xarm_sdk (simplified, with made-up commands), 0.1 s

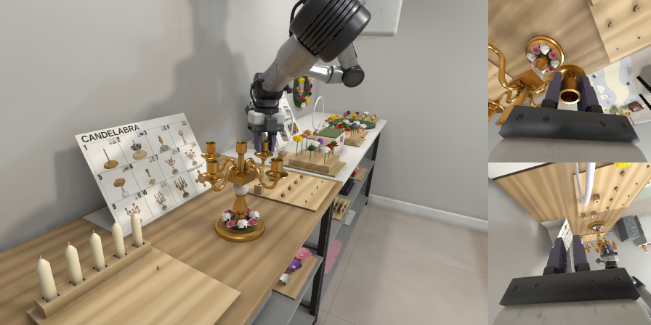R 222 -255 301, 28 49 -82, -86 50 0, 15. L 284 246 223, 1 2 -100, -96 -29 -2, 29. Base. Camera 333 1071 473, 1 -94 -34, -100 -2 2
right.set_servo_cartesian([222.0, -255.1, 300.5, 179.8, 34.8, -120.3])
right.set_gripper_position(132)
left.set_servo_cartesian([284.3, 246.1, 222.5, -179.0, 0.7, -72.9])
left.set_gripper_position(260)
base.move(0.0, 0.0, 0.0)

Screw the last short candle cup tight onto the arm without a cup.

right.set_servo_cartesian([221.8, -255.2, 300.3, 179.8, 34.8, -120.3])
left.set_servo_cartesian([284.3, 246.1, 222.4, -178.9, 0.8, -72.9])
left.set_gripper_position(405)
base.move(0.0, 0.1, 0.0)
